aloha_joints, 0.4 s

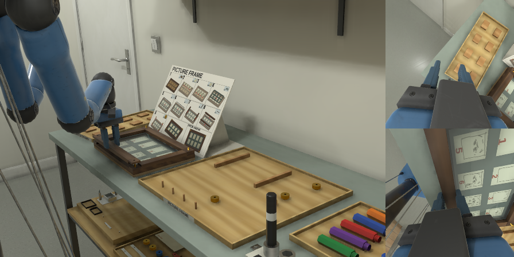R joints -53 24 77 -2 -103 -37, 385 172 910, 1 -4 -100, 100 -2 1, 30. L joints 55 6 118 14 -92 -20, 393 576 1034, 49 29 -82, 51 -86 0, 46. Torso joints 761. Base. Camera -209 -1311 1470, 51 80 -31, 83 -55 -5
[0.967, 0.109, 2.063, 0.240, -1.610, -0.356, 0.49, -0.919, 0.415, 1.350, -0.037, -1.792, -0.640, 0.32, 0.761, 0.000, 0.000, 0.000]

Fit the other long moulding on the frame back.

[0.966, 0.109, 2.063, 0.239, -1.610, -0.356, 0.49, -0.916, 0.416, 1.339, -0.029, -1.782, -0.649, 0.00, 0.761, 0.000, 0.000, 0.000]
